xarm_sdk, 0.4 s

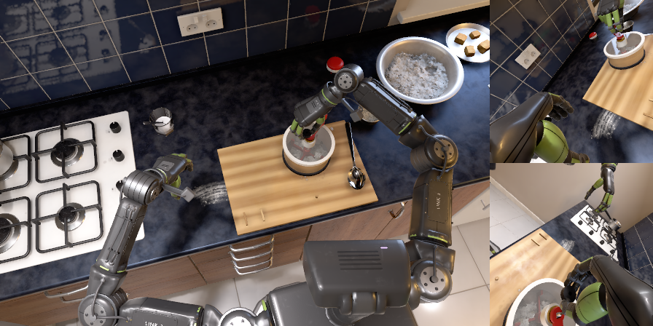R 542 -109 196, -1 1 -100, -7 100 1, 20, tips 15 28 124, 24 63 125, 6 63 125, -10 43 56, -22 42 51. L 462 282 238, 0 -5 -100, -86 51 -3, 73, tips 15 -2 125, 21 -90 125, 4 -91 125, -13 -91 121, -28 -90 109. Base. Camera -39 186 1263, 44 -7 -89, -25 -97 -4
right.set_servo_cartesian([541.6, -108.8, 196.0, 179.5, -0.4, -175.7])
right.set_gripper_position(177)
right.move_thumb(15.0, 28.3, 124.2)
right.move_index(23.8, 63.2, 124.8)
right.move_middle(5.7, 63.4, 124.9)
right.move_ring(-9.7, 43.2, 55.6)
right.move_little(-21.9, 41.6, 50.8)
left.set_servo_cartesian([461.6, 282.4, 238.3, -178.5, -2.1, -120.6])
left.set_gripper_position(646)
left.move_thumb(14.8, -2.5, 124.6)
left.move_index(21.2, -90.4, 125.2)
left.move_middle(4.1, -90.5, 125.2)
left.move_ring(-12.6, -91.3, 121.4)
left.move_little(-27.6, -90.0, 108.5)
base.move(0.0, 0.0, 0.0)

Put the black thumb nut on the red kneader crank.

right.set_servo_cartesian([559.4, -128.4, 182.1, 179.9, -0.2, -171.1])
right.set_gripper_position(48)
right.move_thumb(15.2, 42.2, 120.2)
right.move_index(23.0, 57.9, 123.4)
right.move_middle(5.6, 55.4, 121.9)
right.move_ring(-9.8, 43.5, 55.4)
right.move_little(-21.5, 41.6, 51.1)
left.set_servo_cartesian([461.4, 282.8, 239.0, -178.5, -2.2, -120.6])
left.set_gripper_position(644)
left.move_thumb(15.3, -2.6, 123.9)
left.move_index(21.1, -90.5, 125.1)
left.move_middle(4.1, -90.3, 125.2)
left.move_ring(-12.5, -91.2, 121.2)
left.move_little(-27.6, -90.2, 108.5)
base.move(0.0, 0.2, 0.0)
